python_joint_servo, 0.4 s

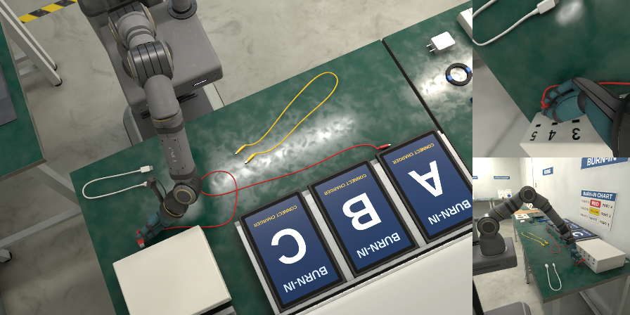R joints -3 50 -9 92 -59 43 -61, 526 -204 830, 24 -96 -14, -6 13 -99, 2, tips 13 33 104, 21 48 105, 4 47 105. Torso joints 515. Base. Camera 870 15 2081, -33 8 -94, 40 91 -7
arm.servo_j([-0.045, 0.867, -0.159, 1.601, -1.038, 0.749, -1.061])
arm.gripper.move(0.002)
arm.move_thumb(0.013, 0.033, 0.104)
arm.move_index(0.021, 0.048, 0.105)
arm.move_middle(0.004, 0.047, 0.105)
torso.move(0.515)
base.move(0.000, 0.000, 0.000)

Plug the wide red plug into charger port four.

arm.servo_j([-0.017, 0.975, -0.122, 1.410, -0.953, 0.914, -1.184])
arm.gripper.move(0.000)
arm.move_thumb(0.016, 0.056, 0.093)
arm.move_index(0.017, 0.034, 0.100)
arm.move_middle(0.004, 0.035, 0.099)
